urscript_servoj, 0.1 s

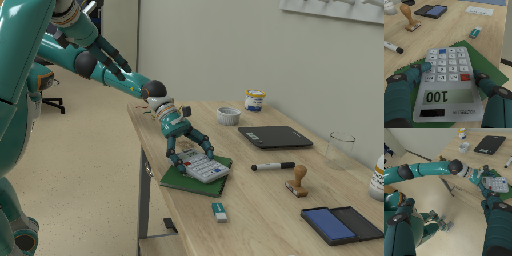R joints 22 71 50 124 -59 99 -76, 313 -317 300, 43 64 -63, 66 -70 -27, 126, tips 0 -75 146, 12 74 147, -12 74 147. L joints 91 -9 -58 37 -116 36 -96, 566 -336 35, 39 -70 -60, -90 -43 -8, 86, tips 0 56 146, 12 -39 147, -12 -56 146. Torso joints 470. Camera 263 -1123 454, 31 88 -36, 95 -30 9
servoj([0.3823, 1.2477, 0.8724, 2.1580, -1.0340, 1.7262, -1.3209]) # right
rq_move(0) # right
set_thumb([0.000, -0.075, 0.146]) # right
set_index([0.012, 0.074, 0.147]) # right
set_middle([-0.012, 0.074, 0.147]) # right
servoj([1.5936, -0.1557, -1.0196, 0.6487, -2.0325, 0.6236, -1.6743]) # left
rq_move(81) # left
set_thumb([0.000, 0.056, 0.146]) # left
set_index([0.012, -0.039, 0.147]) # left
set_middle([-0.012, -0.056, 0.146]) # left
set_torso([0.470])

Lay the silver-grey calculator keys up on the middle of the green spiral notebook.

servoj([1.5885, -0.1642, -1.0202, 0.6305, -2.0256, 0.6131, -1.6898]) # left
rq_move(110) # left
set_thumb([0.000, 0.045, 0.147]) # left
set_index([0.012, -0.040, 0.147]) # left
set_middle([-0.012, -0.038, 0.147]) # left
